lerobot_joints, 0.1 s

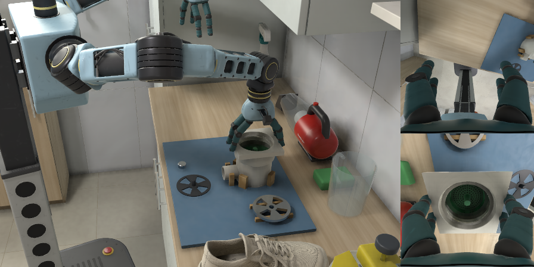R joints -49 122 33 89 -68 71 32, 494 -406 134, 0 0 -100, -96 27 0, 112, tips 19 -68 129, 19 69 129, -19 69 129, -19 -68 129. L joints 109 1 -77 58 -80 111 -29, 493 -22 346, 0 0 -100, 0 -100 0, 112, tips 19 66 131, 19 -66 131, -19 -66 131, -19 66 131. Torso joints 754. Camera -80 -1257 790, 37 77 -53, 90 -43 0
{"right_j1.pos": -49.1, "right_j2.pos": 121.8, "right_j3.pos": 32.6, "right_j4.pos": 89.0, "right_j5.pos": -68.5, "right_j6.pos": 70.5, "right_j7.pos": 32.1, "right_grip.pos": 100, "right_thumb_x.pos": 18.6, "right_thumb_y.pos": -68.3, "right_thumb_z.pos": 128.9, "right_index_x.pos": 18.6, "right_index_y.pos": 69.2, "right_index_z.pos": 128.7, "right_middle_x.pos": -18.6, "right_middle_y.pos": 69.4, "right_middle_z.pos": 128.6, "right_ring_x.pos": -18.6, "right_ring_y.pos": -68.3, "right_ring_z.pos": 129.1, "left_j1.pos": 108.7, "left_j2.pos": 1.1, "left_j3.pos": -77.1, "left_j4.pos": 58.2, "left_j5.pos": -80.3, "left_j6.pos": 110.7, "left_j7.pos": -29.0, "left_grip.pos": 100, "left_thumb_x.pos": 18.6, "left_thumb_y.pos": 66.1, "left_thumb_z.pos": 131.0, "left_index_x.pos": 18.6, "left_index_y.pos": -66.1, "left_index_z.pos": 131.0, "left_middle_x.pos": -18.6, "left_middle_y.pos": -66.1, "left_middle_z.pos": 131.0, "left_ring_x.pos": -18.6, "left_ring_y.pos": 66.1, "left_ring_z.pos": 131.0, "t1.pos": 753.8}

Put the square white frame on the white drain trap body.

{"right_j1.pos": -49.2, "right_j2.pos": 121.8, "right_j3.pos": 32.6, "right_j4.pos": 88.8, "right_j5.pos": -68.4, "right_j6.pos": 70.4, "right_j7.pos": 31.9, "right_grip.pos": 100, "right_thumb_x.pos": 18.6, "right_thumb_y.pos": -66.8, "right_thumb_z.pos": 129.4, "right_index_x.pos": 18.6, "right_index_y.pos": 66.8, "right_index_z.pos": 129.2, "right_middle_x.pos": -18.6, "right_middle_y.pos": 66.9, "right_middle_z.pos": 129.1, "right_ring_x.pos": -18.6, "right_ring_y.pos": -65.9, "right_ring_z.pos": 130.1, "left_j1.pos": 108.7, "left_j2.pos": 1.1, "left_j3.pos": -77.1, "left_j4.pos": 58.2, "left_j5.pos": -80.3, "left_j6.pos": 110.7, "left_j7.pos": -29.0, "left_grip.pos": 100, "left_thumb_x.pos": 18.6, "left_thumb_y.pos": 66.1, "left_thumb_z.pos": 131.0, "left_index_x.pos": 18.6, "left_index_y.pos": -66.1, "left_index_z.pos": 131.0, "left_middle_x.pos": -18.6, "left_middle_y.pos": -66.1, "left_middle_z.pos": 131.0, "left_ring_x.pos": -18.6, "left_ring_y.pos": 66.1, "left_ring_z.pos": 131.0, "t1.pos": 753.8}
